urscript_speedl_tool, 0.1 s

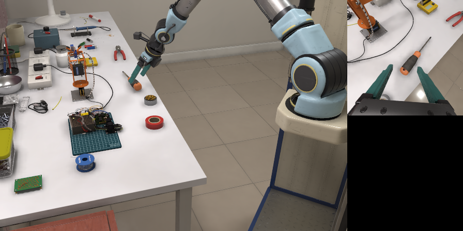R -139 623 1348, -46 84 28, 52 0 86, 68. Camera 685, 0 51 86, 100 0 0

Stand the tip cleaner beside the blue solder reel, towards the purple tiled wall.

speedl(in_tool([-0.076, -0.054, -0.067, 0.02, -0.06, -0.01]), a=5)
rq_move(38)
